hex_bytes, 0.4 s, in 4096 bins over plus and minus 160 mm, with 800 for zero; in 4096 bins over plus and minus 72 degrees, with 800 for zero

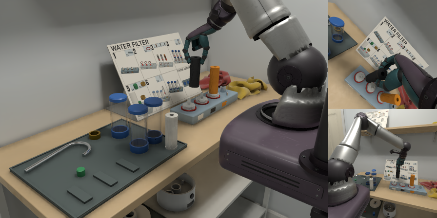R 117 263 1072, 0 100 0, -88 0 47, 30, tips 15 23 124, 24 69 125, 6 67 125, -10 42 56, -22 42 51. Base. Camera 484, 0 39 92, 100 0 0

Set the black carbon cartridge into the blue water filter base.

6777BC8EE8027F783CD87800800800800800800800800800800800800800800800800800800
